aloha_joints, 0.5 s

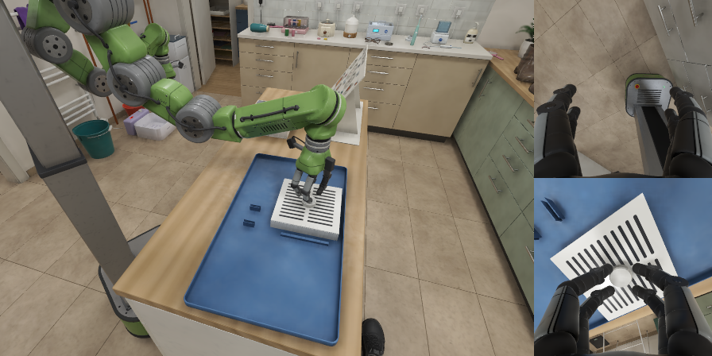R joints 55 17 32 61 124 143 64, 367 -604 70, 0 1 -100, 100 8 0, 26, tips 19 -21 147, 18 21 147, -18 21 147, -18 -21 146. L joints 14 -32 54 93 66 -154 142, 373 266 57, 0 0 -100, 0 -100 0, 126, tips 18 74 147, 18 -74 147, -18 -74 147, -18 74 147. Torso joints 790. Base. Camera -90 -942 581, 51 58 -64, 76 -65 1
[0.237, -0.551, 0.935, 1.627, 1.145, -2.695, 2.478, 1.00, 0.018, 0.074, 0.147, 0.018, -0.074, 0.147, -0.018, -0.074, 0.147, -0.018, 0.074, 0.147, 0.958, 0.289, 0.567, 1.064, 2.161, 2.500, 1.116, 0.21, 0.019, -0.021, 0.147, 0.018, 0.021, 0.147, -0.018, 0.021, 0.147, -0.018, -0.021, 0.146, 0.790, 0.000, 0.000, 0.000]

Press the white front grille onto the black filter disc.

[0.236, -0.551, 0.935, 1.627, 1.144, -2.695, 2.478, 1.00, 0.018, 0.074, 0.147, 0.018, -0.074, 0.147, -0.018, -0.074, 0.147, -0.018, 0.074, 0.147, 0.968, 0.297, 0.558, 1.064, 2.168, 2.484, 1.117, 0.21, 0.019, -0.021, 0.147, 0.018, 0.021, 0.147, -0.018, 0.021, 0.146, -0.018, -0.021, 0.146, 0.790, 0.000, 0.000, 0.000]
